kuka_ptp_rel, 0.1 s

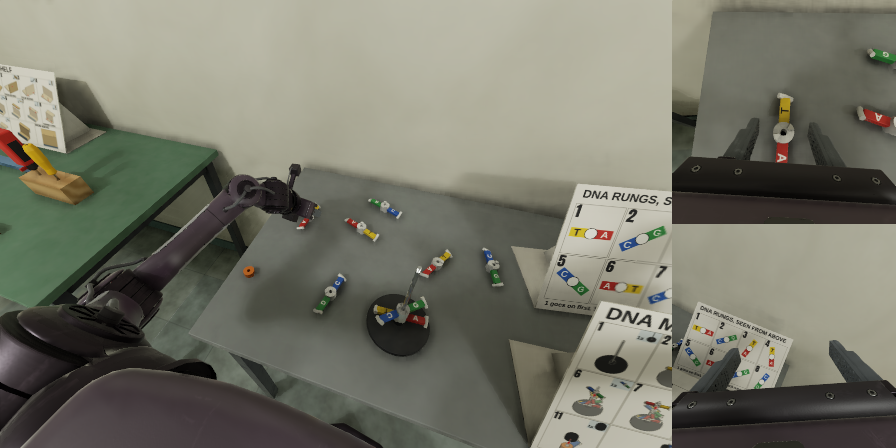R joints 35 108 -42 65 4 58 -103, 509 -668 456, 91 36 -20, 41 -80 43, 110. L joints 17 46 -11 88 -47 -39 -113, 622 374 42, 64 0 -77, 0 -100 0, 60. Torso joints 689. Base. Head 26 47. Camera 126 34 620, 61 30 -73, 44 -90 0

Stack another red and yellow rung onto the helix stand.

L: PTP_REL {A1 -0.28, A2 -0.18, A3 -0.58, A4 -0.46, A5 1.23, A6 0.32, A7 -0.71}
